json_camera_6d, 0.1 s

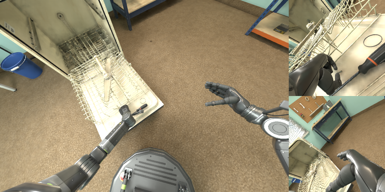R 293 -12 440, -90 -12 42, 33 -81 49, 96, tips 15 -12 123, 21 106 124, 4 106 125, -13 107 122, -28 104 102. L -143 133 825, -5 37 93, 47 83 -30, 3, tips 17 -34 107, 18 -60 108, 7 -44 71, -10 -41 64, -21 -39 59. Camera 801, -11 -41 -91
{"right": {"position": [0.293, -0.012, 0.440], "rotation": [-0.282, -0.580, -0.764, 0.332, -0.806, 0.489], "gripper": 0.096, "thumb": [0.015, -0.012, 0.123], "index": [0.021, 0.106, 0.124], "middle": [0.004, 0.106, 0.125], "ring": [-0.013, 0.107, 0.122], "little": [-0.028, 0.104, 0.102]}, "left": {"position": [-0.143, 0.133, 0.825], "rotation": [0.881, -0.422, 0.213, 0.470, 0.829, -0.304], "gripper": 0.003, "thumb": [0.017, -0.034, 0.107], "index": [0.018, -0.060, 0.108], "middle": [0.007, -0.044, 0.071], "ring": [-0.010, -0.041, 0.064], "little": [-0.021, -0.039, 0.059]}}

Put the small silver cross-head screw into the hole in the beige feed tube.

{"right": {"position": [0.293, -0.012, 0.440], "rotation": [-0.281, -0.580, -0.764, 0.332, -0.806, 0.490], "gripper": 0.096, "thumb": [0.015, -0.012, 0.123], "index": [0.021, 0.106, 0.124], "middle": [0.004, 0.106, 0.125], "ring": [-0.013, 0.107, 0.122], "little": [-0.028, 0.104, 0.102]}, "left": {"position": [-0.143, 0.133, 0.835], "rotation": [0.887, -0.425, 0.182, 0.462, 0.820, -0.338], "gripper": 0.003, "thumb": [0.018, -0.034, 0.107], "index": [0.018, -0.060, 0.108], "middle": [0.007, -0.044, 0.073], "ring": [-0.010, -0.041, 0.066], "little": [-0.022, -0.040, 0.059]}}
